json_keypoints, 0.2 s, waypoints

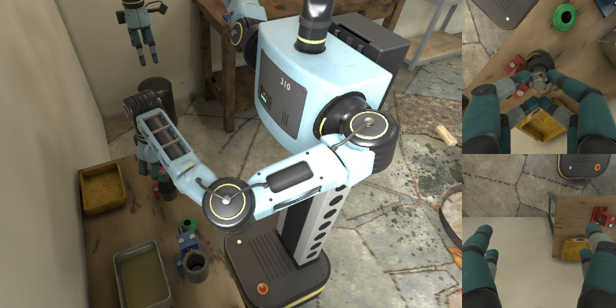R 351 -405 335, 0 0 -100, 0 100 0, 112, tips 19 -66 131, 19 66 131, -19 66 131, -19 -66 131. L 420 -67 152, -1 0 -100, 71 70 0, 17, tips 20 16 130, 19 -17 131, -19 -6 127, -19 6 127. Base. Camera 457 494 778, -28 -63 -72, -91 41 0
{"right": {"points": [350.8, -405.1, 455.3, 350.7, -471.0, 335.3, 350.7, -339.3, 335.3], "thumb": [18.6, -65.8, 131.2], "index": [18.6, 65.7, 131.2], "middle": [-18.6, 65.7, 131.2], "ring": [-18.6, -65.7, 131.2]}, "left": {"points": [421.4, -67.9, 272.2, 433.5, -54.3, 152.2, 407.3, -80.3, 152.2], "thumb": [20.2, 15.9, 129.9], "index": [18.6, -17.2, 130.5], "middle": [-18.6, -5.9, 127.2], "ring": [-18.6, 6.1, 127.1]}, "base": [0.0, 0.0, 0.000]}

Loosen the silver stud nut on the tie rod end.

{"right": {"points": [352.0, -406.9, 454.2, 351.9, -472.7, 334.1, 351.8, -341.0, 334.2]}, "left": {"points": [426.4, -68.9, 272.8, 432.0, -59.7, 152.8, 420.5, -77.9, 152.8], "thumb": [19.1, 4.2, 125.3], "index": [18.6, 1.9, 122.4], "middle": [-18.6, 1.9, 123.3], "ring": [-18.6, -1.7, 123.3]}, "base": [0.0, 0.1, 0.000]}
